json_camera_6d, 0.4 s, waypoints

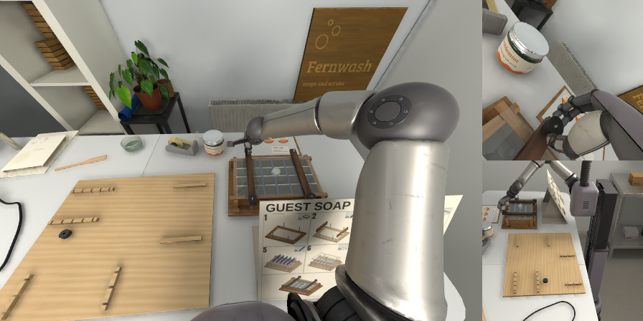R 29 -44 648, 0 66 75, -9 -75 66, 18, tips 11 24 104, 21 56 105, 5 54 105, -8 34 48. Base. Head -6 49. Camera 562, 0 -66 -75
{"arm": {"position": [0.029, -0.044, 0.648], "rotation": [-0.996, 0.071, -0.063, -0.094, -0.746, 0.660], "gripper": 0.018, "thumb": [0.011, 0.024, 0.104], "index": [0.021, 0.056, 0.105], "middle": [0.005, 0.054, 0.105], "ring": [-0.008, 0.034, 0.048]}, "base": [0.000, 0.000, 0.000], "head": [-0.098, 0.850]}

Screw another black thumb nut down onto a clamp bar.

{"arm": {"position": [0.029, -0.045, 0.647], "rotation": [-0.651, -0.569, 0.501, 0.759, -0.491, 0.428], "gripper": 0.003, "thumb": [0.017, 0.052, 0.092], "index": [0.018, 0.041, 0.100], "middle": [0.004, 0.041, 0.099], "ring": [-0.008, 0.035, 0.048]}, "base": [0.000, 0.000, 0.000], "head": [-0.098, 0.849]}
